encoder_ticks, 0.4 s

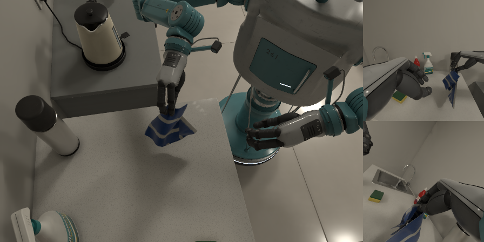R joints 86 49 -51 121 44 -70 59, 581 -154 1157, 50 29 -82, 83 11 55, 0, tips 13 41 125, 22 49 125, 6 51 125. L joints 93 41 -53 116 68 -64 75, 522 42 1190, 10 -69 -72, -95 14 -27, 17, tips 16 -31 124, 21 -62 125, 4 -64 125. Torso joints 254. Camera 829 36 1749, -37 -23 -90, -58 82 3
3027,2608,1469,3427,2549,1254,2718,0,13,41,125,22,49,125,6,51,125,3109,2514,1449,3366,2825,1321,2900,17,16,-31,124,21,-62,125,4,-64,125,254

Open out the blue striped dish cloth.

3154,2542,1490,3340,2681,1161,2684,0,21,82,101,18,22,110,5,36,117,3071,2472,1465,3310,2813,1418,2873,22,15,-28,125,21,-65,125,4,-66,126,255
